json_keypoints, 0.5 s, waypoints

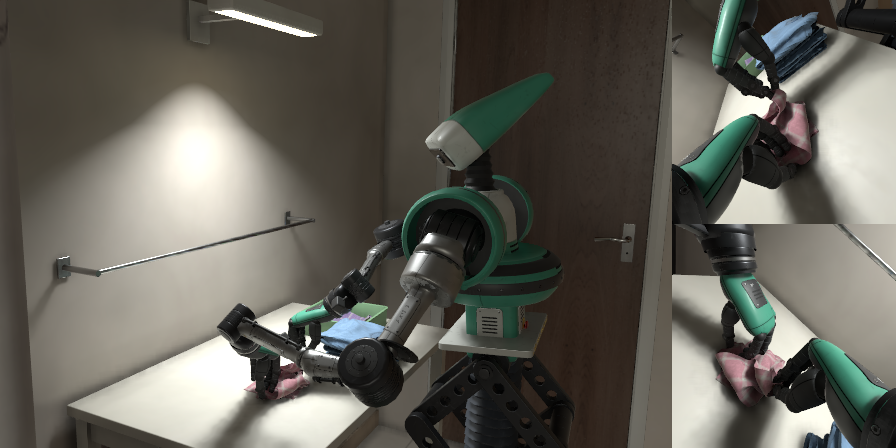R 404 131 888, 14 8 -99, 97 19 16, 0, tips 15 33 124, 22 46 124, 5 45 124, -13 47 122, -28 49 109. L 433 230 836, 5 -4 -100, -5 100 -5, 18, tips 15 -30 125, 21 -64 125, 4 -62 125, -13 -63 121, -27 -64 109. Base. Camera -242 1321 1414, 42 -90 -15, -91 -42 1
{"right": {"points": [386.4, 120.4, 1005.8, 394.1, 128.6, 885.9, 413.4, 132.5, 889.1], "thumb": [14.7, 33.3, 123.8], "index": [21.6, 45.7, 124.1], "middle": [4.6, 45.5, 124.4], "ring": [-12.5, 46.6, 121.7], "little": [-27.8, 49.3, 109.3]}, "left": {"points": [427.2, 235.1, 956.0, 432.5, 248.9, 835.4, 434.4, 210.6, 837.2], "thumb": [15.0, -29.6, 124.7], "index": [20.9, -63.8, 125.4], "middle": [3.7, -62.3, 125.4], "ring": [-12.6, -62.7, 121.4], "little": [-27.3, -64.2, 109.0]}, "base": [0.0, 0.0, 0.000]}

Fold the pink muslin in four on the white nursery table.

{"right": {"points": [386.9, 120.9, 1005.5, 394.6, 129.1, 885.6, 414.0, 133.0, 888.8], "thumb": [15.9, 46.1, 119.1], "index": [20.5, 38.7, 120.8], "middle": [4.7, 43.5, 123.7], "ring": [-12.5, 47.3, 121.7], "little": [-27.9, 49.5, 109.3]}, "left": {"points": [427.3, 236.0, 951.6, 432.6, 241.2, 831.4, 433.6, 221.2, 832.2], "thumb": [15.1, -40.4, 124.8], "index": [20.8, -53.9, 125.6], "middle": [3.7, -52.1, 125.6], "ring": [-12.7, -52.9, 121.5], "little": [-27.3, -54.5, 109.1]}, "base": [-0.1, 0.1, 0.000]}
